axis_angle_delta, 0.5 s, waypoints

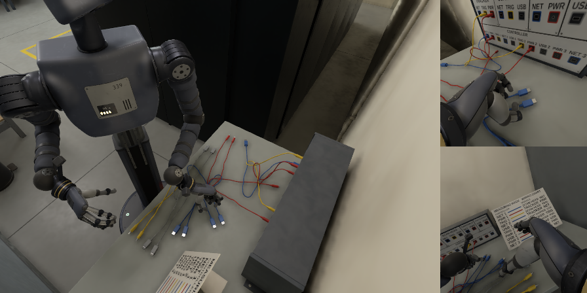R 314 -115 242, 22 86 -46, 97 -14 20, 96, tips 15 -12 123, 21 106 124, 4 106 125, -13 107 122, -28 104 102. L 392 205 55, 51 -1 -86, -4 -100 -1, 15, tips 17 -26 106, 17 -68 108, 6 -43 74, -10 -40 66, -21 -39 60. Base. Camera 777 26 979, -56 30 -77, 44 90 3

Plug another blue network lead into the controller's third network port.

right position: 0.0 0.0 0.0; thumb: 0.0 0.0 0.0; index: 0.0 0.0 0.0; middle: 0.0 0.0 0.0; ring: 0.0 0.0 0.0; little: 0.0 0.0 0.0
left position: -0.3 -0.4 -0.8; rotation: -0.27 0.01 -0.96 1.5; gripper: 1.5; thumb: 0.0 0.0 0.0; index: 0.0 0.0 0.0; middle: 0.0 0.0 0.0; ring: 0.0 0.0 0.0; little: 0.1 0.0 -0.1
base: 0.0 0.0 0.0
